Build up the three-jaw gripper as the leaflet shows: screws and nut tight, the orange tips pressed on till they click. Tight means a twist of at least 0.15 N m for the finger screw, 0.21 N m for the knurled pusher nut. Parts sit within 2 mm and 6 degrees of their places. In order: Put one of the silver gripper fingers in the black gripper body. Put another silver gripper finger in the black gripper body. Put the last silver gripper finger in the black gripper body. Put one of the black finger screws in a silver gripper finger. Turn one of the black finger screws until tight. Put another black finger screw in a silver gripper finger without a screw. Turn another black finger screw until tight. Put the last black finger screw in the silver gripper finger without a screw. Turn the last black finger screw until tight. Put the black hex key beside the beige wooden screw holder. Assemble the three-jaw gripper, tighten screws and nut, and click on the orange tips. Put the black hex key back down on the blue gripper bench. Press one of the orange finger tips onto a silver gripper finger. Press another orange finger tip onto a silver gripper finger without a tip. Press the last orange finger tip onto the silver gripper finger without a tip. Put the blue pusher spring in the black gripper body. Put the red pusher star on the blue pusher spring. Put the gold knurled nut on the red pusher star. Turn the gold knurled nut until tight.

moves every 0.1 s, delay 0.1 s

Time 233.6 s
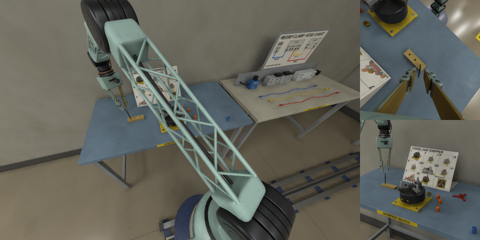C548 R392654424516597482441495420029e451520361

R501502500
R500500500500500500500
hold
hold
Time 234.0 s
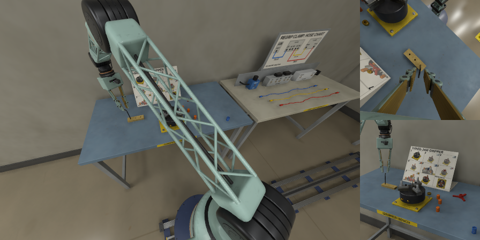C548 R392654424515597482441495420029e451520361

R501501500500500500490
R501502500500501500500
R501505499500503500500
R502509498501504499500
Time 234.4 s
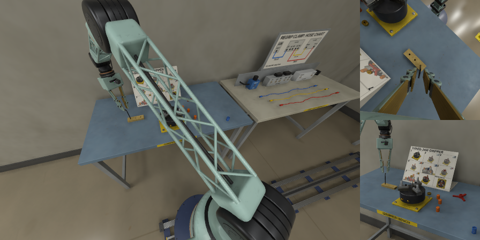C548 R392655424515597482440495420020e451520361

R503514497501504499500
R503515497
R503513498
R501509499
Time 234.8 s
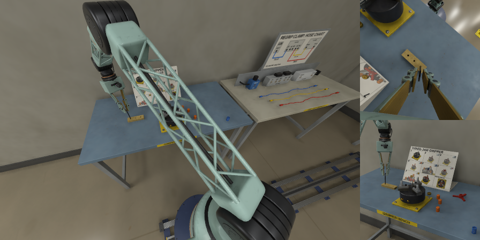C548 R394661422516597482436496423019e450522362

R500505499
hold
hold
hold
